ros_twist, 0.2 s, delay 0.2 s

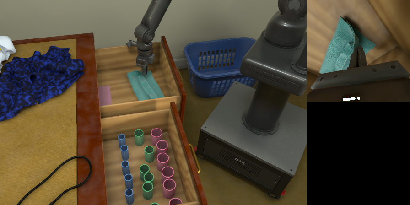R 564 297 38, 2 1 -100, 25 -97 0, 3. Camera -87 1171 977, 39 -57 -73, -83 -56 0

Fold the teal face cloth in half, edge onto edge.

twist: {linear: {x: 0.009, y: -0.028, z: 0.070}, angular: {x: -0.09, y: -0.40, z: 0.39}}
gripper: {position: 0.000}
